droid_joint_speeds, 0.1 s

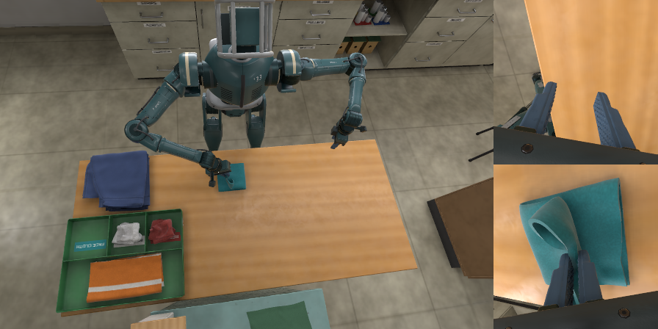R joints 78 45 -102 113 -97 53 -113, 387 -85 61, 0 40 -92, 0 -92 -40, 8. L joints 97 100 -97 121 -91 90 -88, 307 448 175, 1 0 -100, 94 -34 1, 44. Torso joints 413. Base. Camera 854 -139 1323, -37 12 -92, 11 99 8

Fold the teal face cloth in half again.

[-0.08, 0.07, -0.01, -0.07, 0.06, -0.10, -0.23, 1.00, 0.00, 0.00, 0.00, 0.00, 0.00, 0.00, 0.00, 0.60, 0.000, 0.000, 0.000, 0.00]
